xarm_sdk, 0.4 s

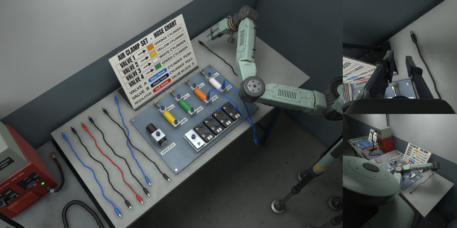R 894 38 979, 57 30 -76, -36 -75 -56, 26. Base. Camera 161 948 2236, 38 -31 -87, -69 -72 -5
arm.set_servo_cartesian([893.6, 38.1, 978.7, -143.7, -18.7, -38.9])
arm.set_gripper_position(182)
base.move(0.0, 0.0, 0.0)

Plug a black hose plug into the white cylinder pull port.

arm.set_servo_cartesian([933.8, 27.1, 965.0, -153.1, -31.0, -25.5])
base.move(-0.1, 0.1, 0.0)
